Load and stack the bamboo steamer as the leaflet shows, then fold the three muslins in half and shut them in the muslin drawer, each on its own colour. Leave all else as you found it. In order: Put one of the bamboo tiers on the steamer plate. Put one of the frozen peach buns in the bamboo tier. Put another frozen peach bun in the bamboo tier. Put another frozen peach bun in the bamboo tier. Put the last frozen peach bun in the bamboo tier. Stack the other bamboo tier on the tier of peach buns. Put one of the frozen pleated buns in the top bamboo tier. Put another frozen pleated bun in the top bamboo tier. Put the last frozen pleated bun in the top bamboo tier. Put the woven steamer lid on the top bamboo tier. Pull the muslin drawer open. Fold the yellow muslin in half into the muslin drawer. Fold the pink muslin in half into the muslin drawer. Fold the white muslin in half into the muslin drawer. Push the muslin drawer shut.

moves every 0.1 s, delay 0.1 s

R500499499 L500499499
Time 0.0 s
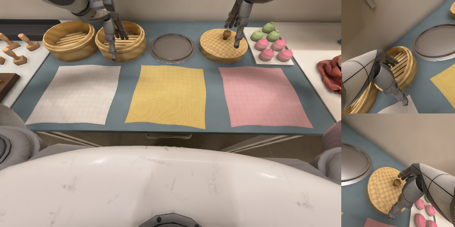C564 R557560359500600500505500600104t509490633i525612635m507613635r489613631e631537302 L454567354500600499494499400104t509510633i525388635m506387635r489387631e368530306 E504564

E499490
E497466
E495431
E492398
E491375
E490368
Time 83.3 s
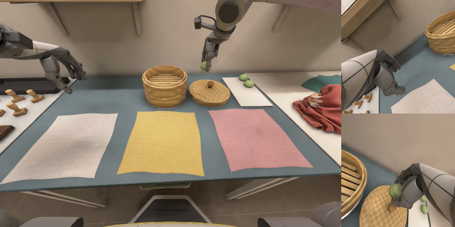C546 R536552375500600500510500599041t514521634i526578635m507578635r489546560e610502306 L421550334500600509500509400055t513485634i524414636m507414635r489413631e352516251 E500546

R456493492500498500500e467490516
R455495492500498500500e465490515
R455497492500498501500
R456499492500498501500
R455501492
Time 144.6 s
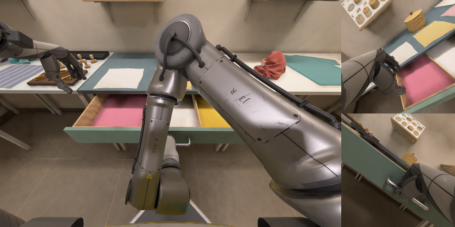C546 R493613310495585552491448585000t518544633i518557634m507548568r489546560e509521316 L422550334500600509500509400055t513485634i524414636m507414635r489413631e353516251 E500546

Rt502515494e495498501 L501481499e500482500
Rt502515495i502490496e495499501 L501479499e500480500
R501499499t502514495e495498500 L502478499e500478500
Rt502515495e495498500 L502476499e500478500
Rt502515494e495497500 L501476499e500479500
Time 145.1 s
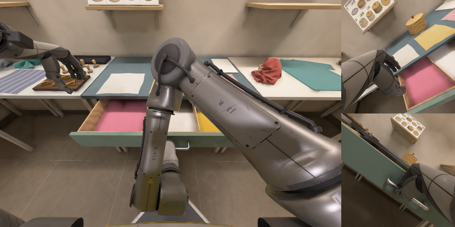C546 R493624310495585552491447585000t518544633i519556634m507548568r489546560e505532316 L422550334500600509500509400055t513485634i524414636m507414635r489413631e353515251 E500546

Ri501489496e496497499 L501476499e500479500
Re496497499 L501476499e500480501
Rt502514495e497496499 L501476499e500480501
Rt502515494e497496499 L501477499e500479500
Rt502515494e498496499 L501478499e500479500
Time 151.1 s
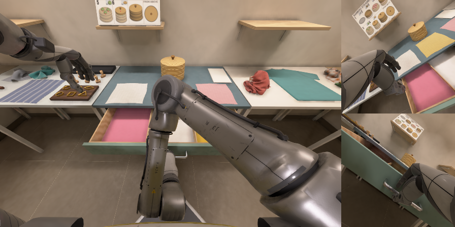C546 R493640308495586551491449586012t515531634i516571636m507547580r489543571e504551316 L426554341500600509500509400050t513482634i524416636m507416635r489416631e354518259 E500546

R505451503489502499500e546448525 L520516528
R507453510489502500500e536431510 L522515528500501501500
R510456521490502500500e539420502 L520514529
R512460532490502500500e557424501 L517514530
R515467539491503500500 L518515531
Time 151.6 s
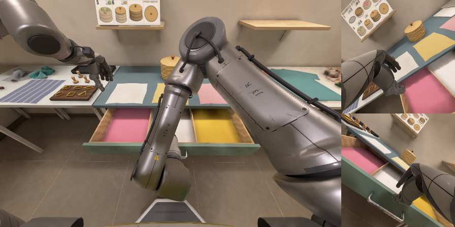C546 R497618313498594534494466594012t515531634i516571636m507547580r489543571e522522323 L435562355500600507498507400050t513483634i524416636m507416635r489416631e360524279 E500546

R516474541491503500500 L520516530500501500500
R516479541492502500500 L520517529
R514482541494502500500e562481497 L519518529500501500500
R516484542496502500500 L519519530
R518487544496502500500 L520520530
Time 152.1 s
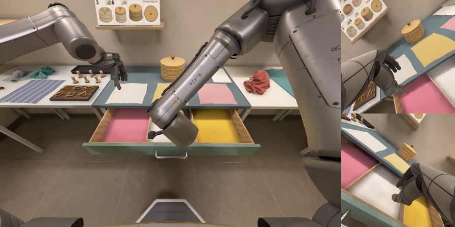C546 R504606333499598521498479598012t515531634i516571636m507547580r489543571e555500322 L444572371500600506497506400050t513483634i524416636m507416635r489416631e368530295 E500546

R519488546496501500500 L520520529500501500500
R518489547496502501500 L520518528
R517490548496502501500 L520517528
R516491548496502501500 L520517528
R516493549496502500500e517505499 L520516527500501500500
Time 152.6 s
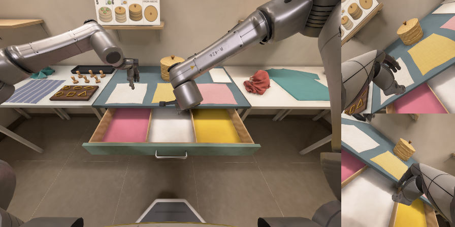C546 R512601357500599513501487599012t515531634i516571636m507547580r489543571e576498318 L454582386500600505496505400050t513483634i524416636m507416635r489416631e378537308 E500546

R516495549496502500500e512508501 L520514527
R514497548e509511504 L519514528
R512498545498501501500e506515506 L519514528501501500500
R511499544e502518509 L519514528
R510501545499501501500e499520510 L520514529
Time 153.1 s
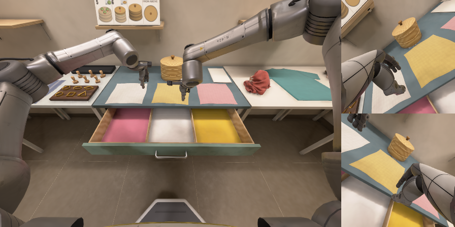C546 R519600381500600506504494600012t515531634i516571636m507547580r489543571e582501319 L464590401500600503494503400050t513483634i524416636m507416635r489416631e391542318 E500546

R510502546 L519515529500500500500
R510504545499501500500 L518517529500501500500
R509505545 L517517529
R508506545500501501500 L517516529
R506507542500501501500 L516514527501500500500
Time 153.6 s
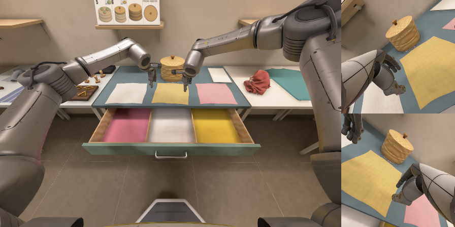C546 R524602405500600504505496600012t515531634i516571636m507547580r489543571e581512324 L473599416499600502493502400050t513483634i524416636m507416635r489416631e406548326 E500546

R504508536 L515513524
R502506525500501500500 L510509516
R501504515 L505505509501501500500
R499500506 L501500503
hold
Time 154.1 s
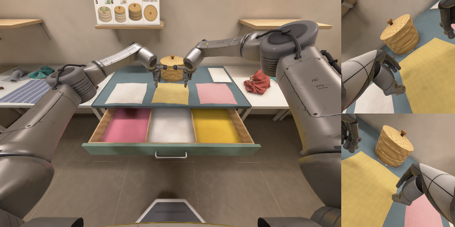C546 R526605420500600502507498600012t515531634i516571636m507547580r489543571e576525328 L479605425499600502492502400050t513483634i524416636m507416635r489416631e420552330 E500546

hold
L500499499
R500500499
hold
Rt500498500i500502500m500500501
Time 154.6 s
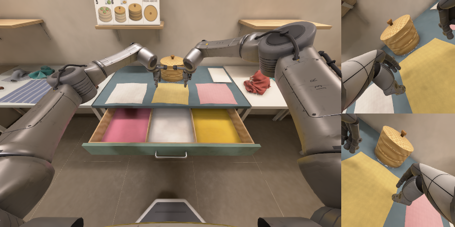C546 R526605420500600503507497600012t515531634i516571636m507547580r489543571e576525329 L479605425499600502492502400050t513483634i524416636m507416635r489416631e420552330 E500546

Rt498490502i500512502m499498511r500499506
Rt496476502i504527502m498512535r499502528
Rt495468500i504530501m497543550r498523552
Rt496471497i507527497m500564540r498560551
Rt497482496i506516497r500560529
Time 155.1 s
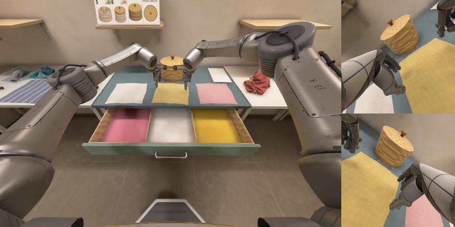C546 R526605420500600503507497600081t510498635i521604637m504586633r487567626e576525329 L479605425499600502492502400050t513483634i524416636m507416635r489416631e420552330 E500546

Rm502525502r502540506
Rm501508499r501516499
Rr500510499
R500500498t501506501i500496501m500496500r500496499 L500500499
R500502498t501510501i500492501m500491500r500490500 L500503499
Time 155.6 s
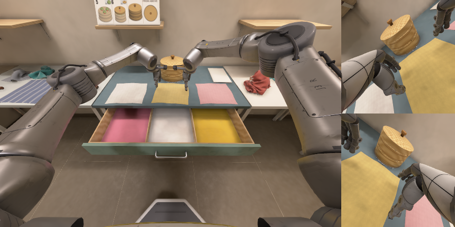C546 R526605420500600503507497600104t509492633i525611635m506611635r488610632e576525329 L479605426499600502492502400050t513483634i524416636m507416635r489416631e420552330 E500546

R501507498t502512500i500490500m500488500r500489500 L500508499
R501512498t502511500i500490499m500489500r500491500 L500513499
R501515498t502510500i500491499m500489500r500491500 L500517499
R501517498500501500500t502510500i500491500m500490500r500490500 L500518499
R501517498t502510500i500490500m500489500r500490500 L501517499
